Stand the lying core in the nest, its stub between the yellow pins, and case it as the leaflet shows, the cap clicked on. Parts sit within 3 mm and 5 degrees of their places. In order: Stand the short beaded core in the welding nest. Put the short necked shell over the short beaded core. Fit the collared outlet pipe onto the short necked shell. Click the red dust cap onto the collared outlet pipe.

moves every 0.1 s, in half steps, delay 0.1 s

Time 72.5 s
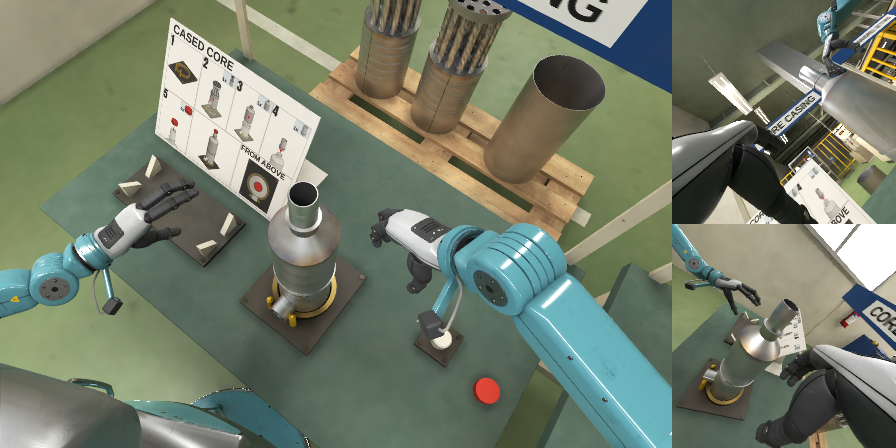C564 R531648305496600498452500588066t515506625i522587625m504587625e584605225 L443677339566549557459587473096t515512623i521394624m504394626e339658275

R527608509497536512500
R527610511497538510500
R525612511497538510500
R525612511497536510500
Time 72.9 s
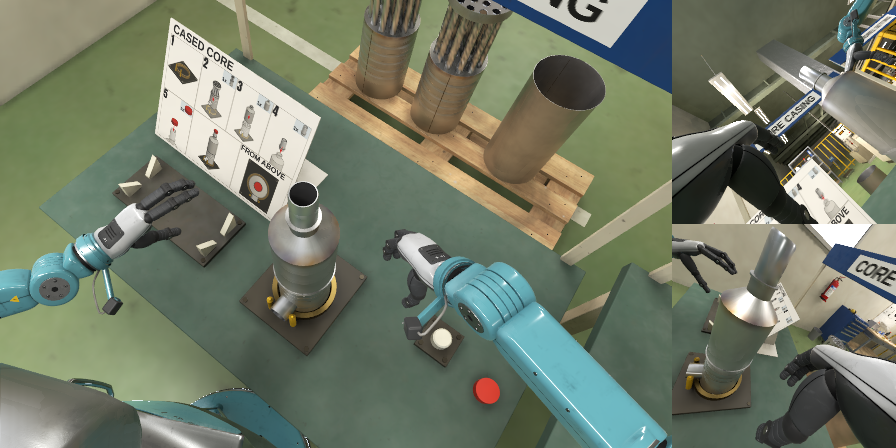C564 R537674307486599497481500598066t515506625i522587625m504587625e584610223 L443677339566549557459587473096t515512623i521394624m504394626e339658274

R527612511497536512500e499514530
R527612511497536512500
R529608509497536510500
R530606503495538509500
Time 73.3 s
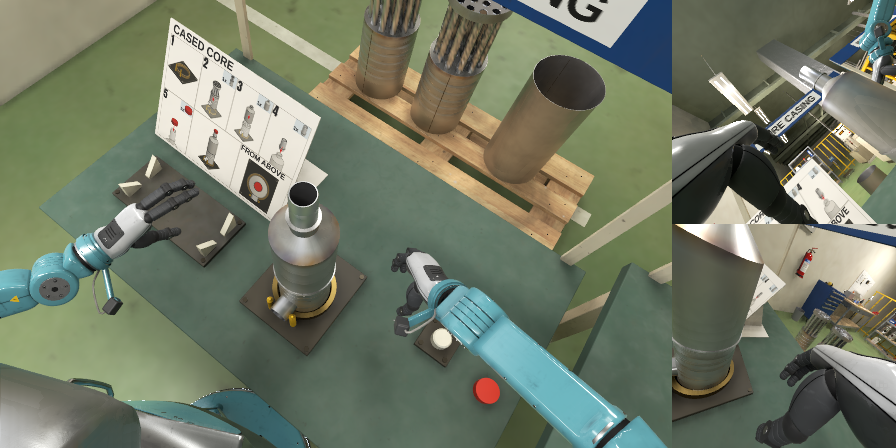C564 R542697309477597499506502600066t515506625i522587625m504587625e583615230 L443677339566549557459587473096t515512623i521394624m504394626e339657274

R538590494496538504500
R544572481496538502500
R552550464496538496500
R561534451495538493500
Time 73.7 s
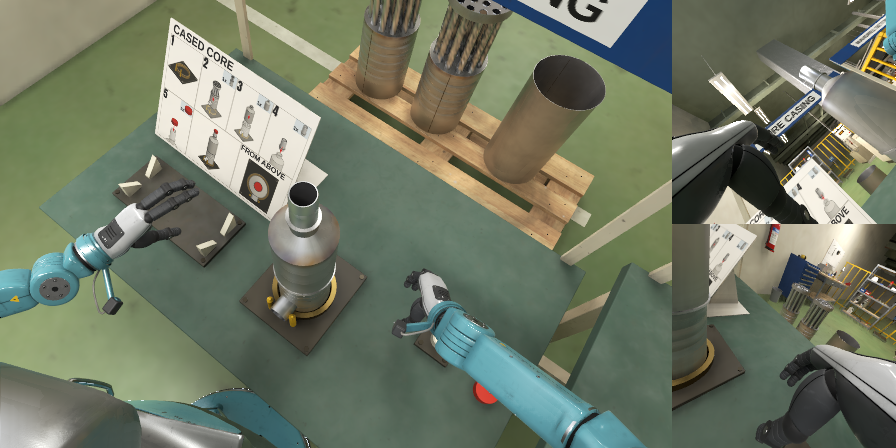C564 R551713306475597502533506594066t515506625i522587625m504587625e583620230 L443677339566549557459587473096t515512623i521394624m504394626e339657274

R568522442495538489500
R569514438495538489500
R569512436495538489500
R571512435493538489500
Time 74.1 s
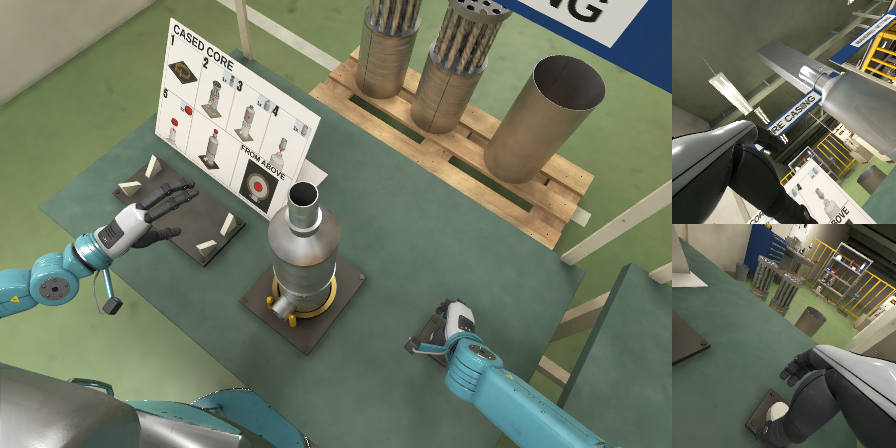C564 R566716293484599505558506581066t515506625i522587625m504587625e583618222 L443677339566549557459587473096t515512623i521394624m504394626e339657275

R571512435492536487500
R571512433492536487500
R569512436492536487500
R566512440495536489500
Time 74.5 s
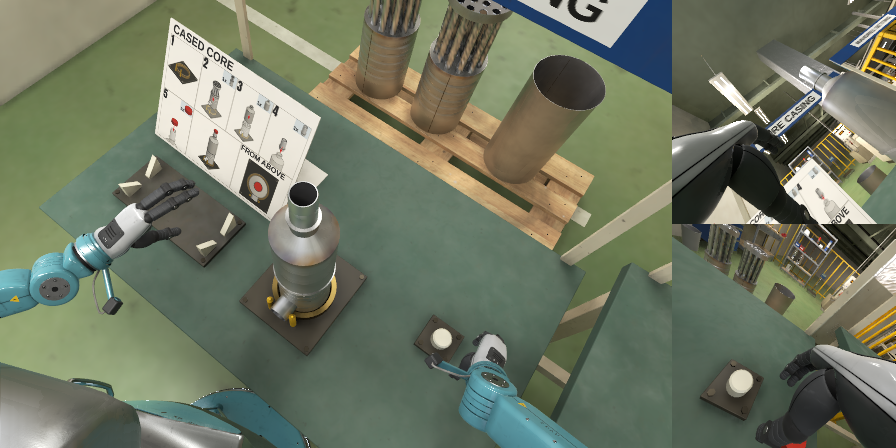C564 R581719279493600503578503563066t515506625i522587625m504587625e583616217 L443677339566549557459587473096t515512623i521394624m504394626e339657275

R557510449495530491500
R544508459495524493500
R529506472495516494500
R516504484498508496500
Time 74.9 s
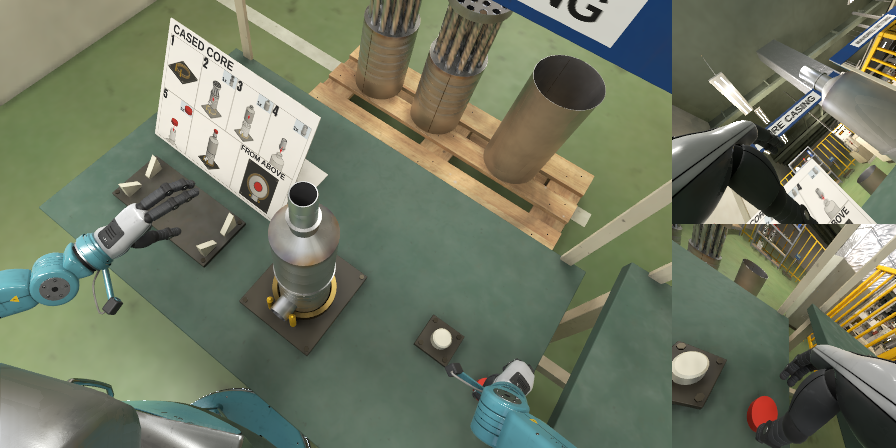C564 R591721270499600500588501548066t515506625i522587625m504587625e583615215 L443677339566549557459587473096t515512623i521394624m504394626e339657275

R507500493500504498500
R504500498
R500500500
hold
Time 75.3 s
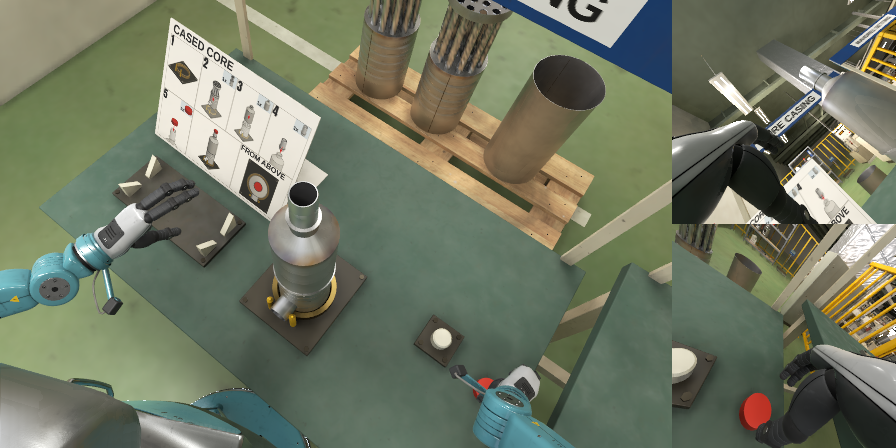C564 R592721270500600500589500546066t515506625i522587625m504587625e583615215 L443677339566549557459587473096t515512623i522394624m504394626e339657275

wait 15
R500506500
R500512500
R500522500
R498532500
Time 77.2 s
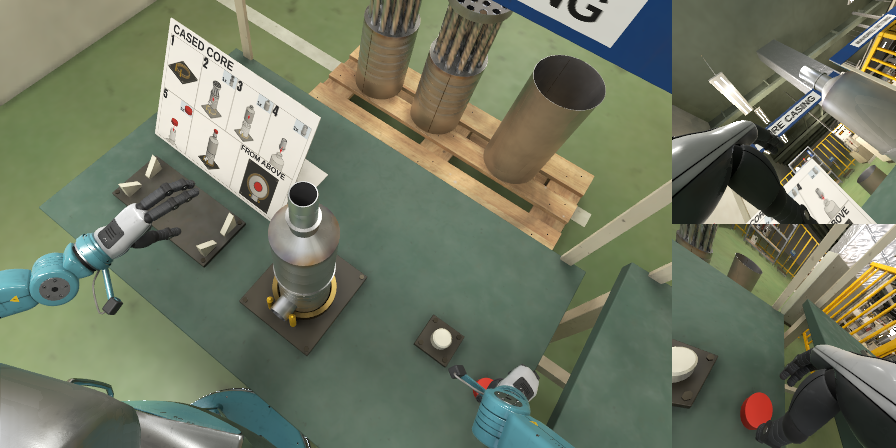C564 R592722270500600500589500546066t515506625i522587625m504587625e583616216 L443677339566549557459587473096t515512623i521394624m504394626e339657275

R500540500
R500542500
R500538500
R500532500e499516524
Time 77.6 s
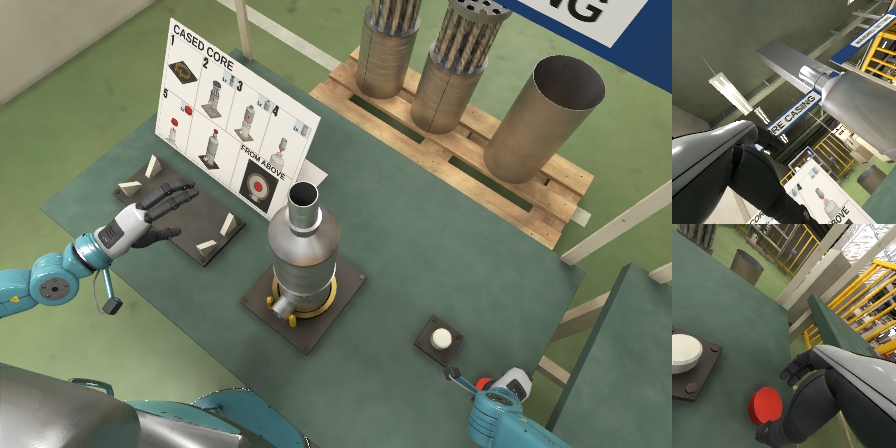C564 R592731270500600500589500546066t515506625i522587625m504587625e582622221 L443677339566549557459587473096t515512623i521394624m504394626e339657274

R500524500
R500516502
R500512498
R500508500
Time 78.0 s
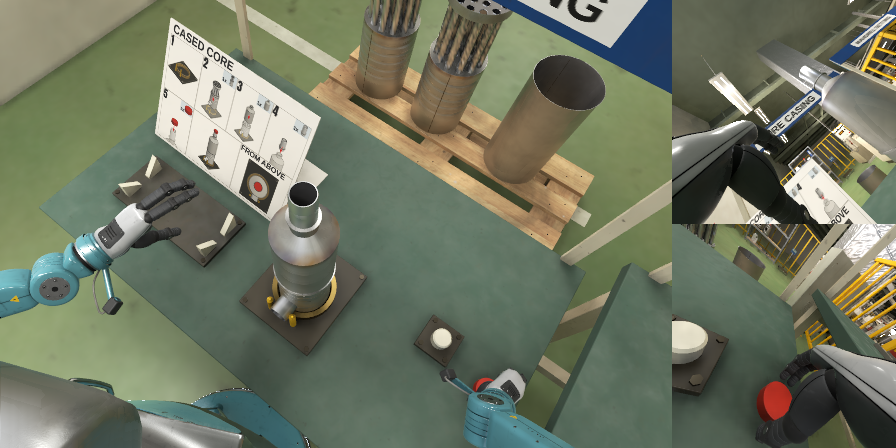C564 R592735270500600500589500546066t515506625i522587625m504587625e582624224 L443678339566549557459587473096t515512623i521394624m504394626e339658274

hold
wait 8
Ri500499500m500499500
Rt500504500i500495500m500495500
hold
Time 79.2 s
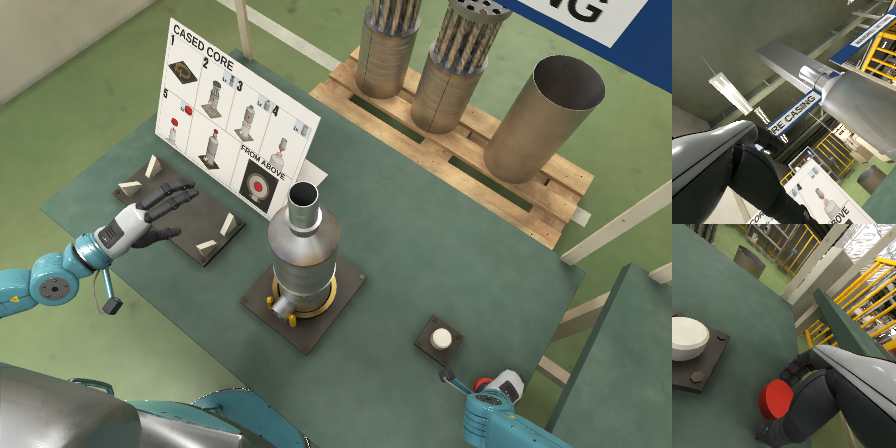C564 R592736270500600500589500546064t515507625i522586625m504586625e582625225 L443677339566549557459587473096t515512623i521394624m504394626e339658274

Rt500504500i500495500m500495500
Rt500504500i500495500m500495500
Ri500495500m500495500
Rt499504500i500495500m500495500
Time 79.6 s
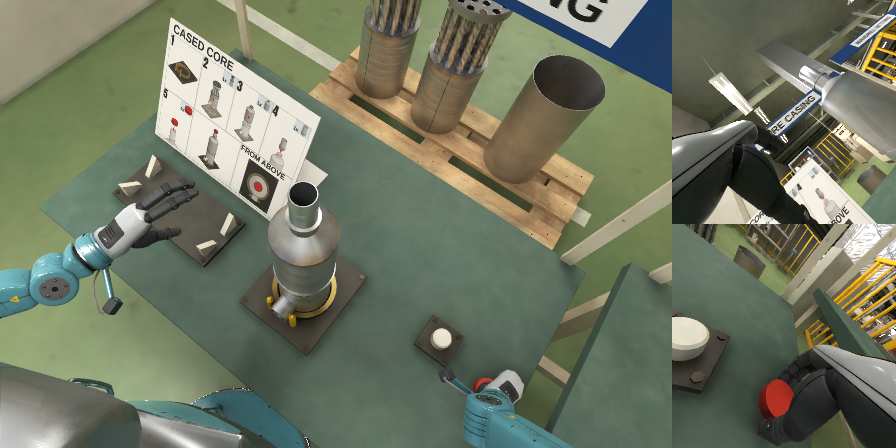C564 R592736270500600500589500546054t516511625i521580625m504580625e582625225 L443677339566549557459587473096t515512623i521394624m504394626e339658274

Rt499504500i500495500m500495500
Rt500504500i500495500m500495500
Rt500504500i500495500m500495500
Rt500499500i499500500m500495500
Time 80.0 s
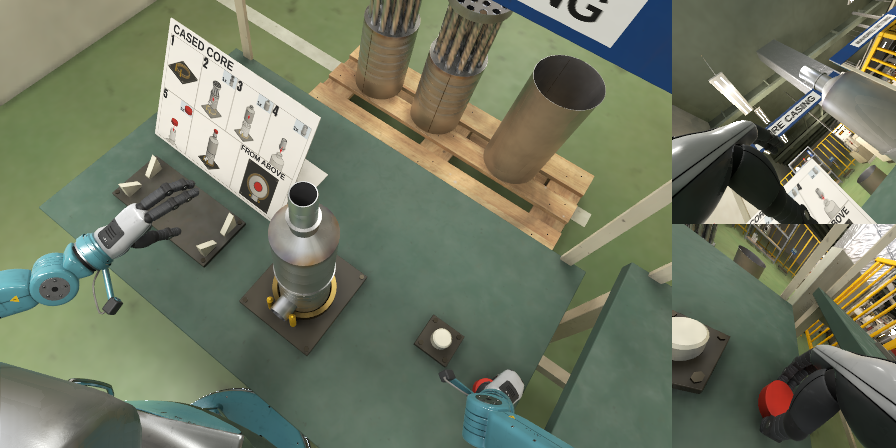C564 R592736270500600500589500546045t515514625i522575626m504574625e582625225 L443677339566549557459587473096t515512623i522394624m504394626e339658274

Rt501508499i499495499m500499499
Rt501521496i499488497m500496498
Rt502533492i500481495m500492497
Rt502532492i500480495m500491498
Rt503532491i499478494m500489497
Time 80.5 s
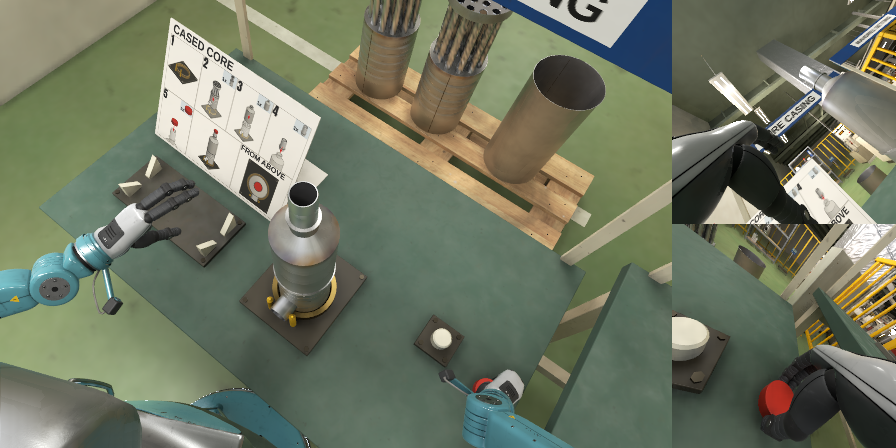C564 R592736270500600500589500546042t515516624i521574625m504574625e582625225 L443677339566549557459587473096t515512623i521394624m504394626e339658274

hold
hold
Rm501489497
hold
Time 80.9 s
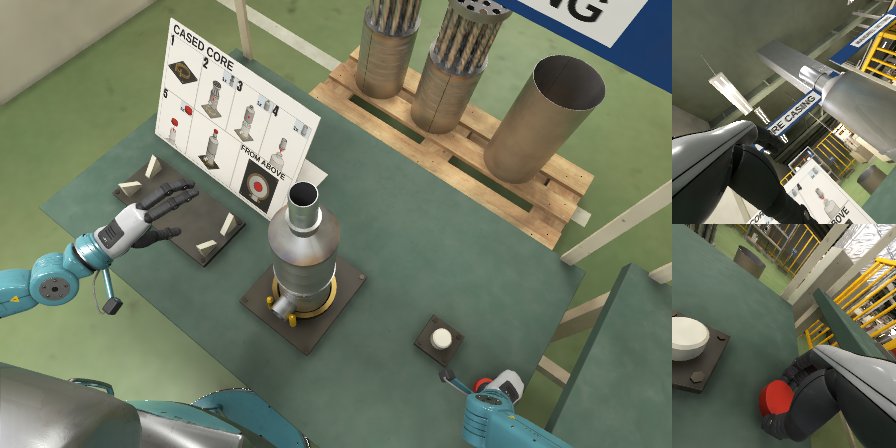C564 R592736270500600500589500546041t515517624i521574625m504573625e582625225 L443677339566549557459587473096t515512623i521394624m504394626e339658274

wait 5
R500490500
R498480500
R494464503500496500500
R489452505500490500500
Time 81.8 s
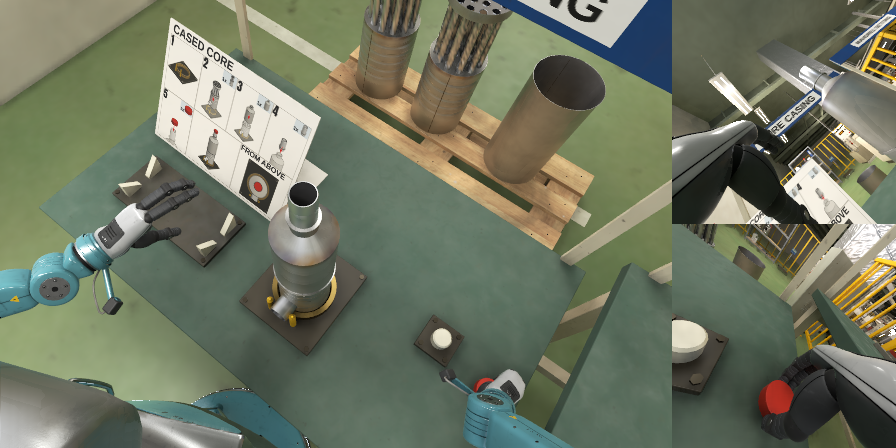C564 R592733270500600500588500547041t515517624i521574625m504573625e583622222 L443677339566549557459587473096t515512623i521394624m504394626e339658274

R481438510500482500500
R472430517500476500500
R464430522500470500500
R458434523500464500500
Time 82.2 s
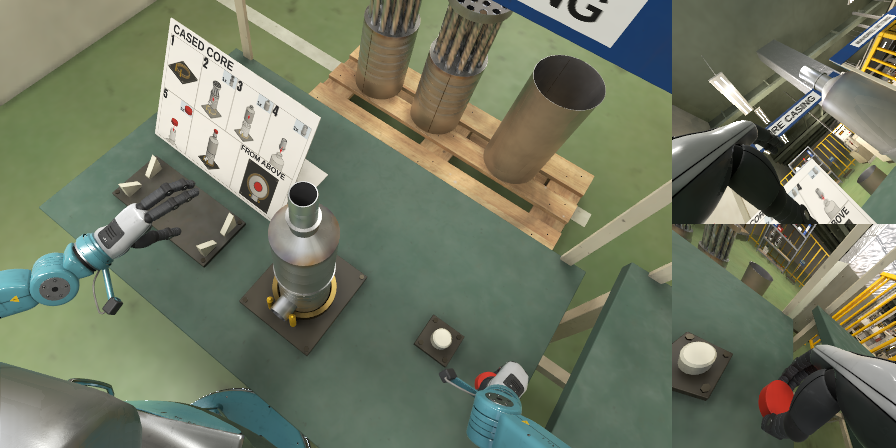C564 R587720272500600500581500558041t515517624i521574625m504573625e583614214 L443677339566549557459587473096t515512623i521394624m504394626e339658275

R455436525500460502500
R453436528500460502500
R453438528500460500500
R453438526500460500500
